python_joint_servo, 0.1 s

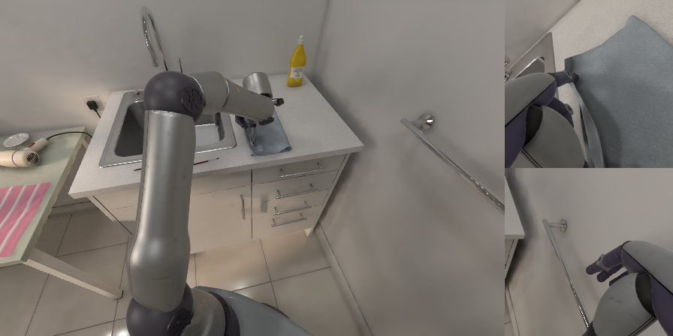R joints -37 -5 97 -44 75 49, 395 -243 1225, 0 0 -100, 98 -20 0, 106, tips 16 -12 136, 28 115 137, 5 116 138, -18 116 134. L joints -2 36 93 -67 50 89, 617 350 917, -10 0 -99, -69 -72 7, 106, tips 13 33 126, 33 -154 111, 6 -37 98, -11 -30 88. Head 27 49. Camera 40 35 1442, 59 30 -75, 45 -89 0
right.servo_j([-0.647, -0.088, 1.696, -0.759, 1.304, 0.854])
right.gripper.move(0.106)
right.move_thumb(0.016, -0.012, 0.136)
right.move_index(0.028, 0.115, 0.137)
right.move_middle(0.005, 0.116, 0.138)
right.move_ring(-0.018, 0.116, 0.134)
left.servo_j([-0.038, 0.627, 1.628, -1.172, 0.875, 1.550])
left.gripper.move(0.106)
left.move_thumb(0.013, 0.033, 0.126)
left.move_index(0.033, -0.154, 0.111)
left.move_middle(0.006, -0.037, 0.098)
left.move_ring(-0.011, -0.030, 0.088)
head.move(0.469, 0.848)

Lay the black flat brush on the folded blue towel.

right.servo_j([-0.648, -0.088, 1.697, -0.760, 1.304, 0.855])
left.servo_j([-0.014, 0.590, 1.670, -1.185, 0.857, 1.548])
left.move_thumb(0.013, 0.032, 0.126)
left.move_middle(0.005, -0.037, 0.098)
head.move(0.467, 0.849)
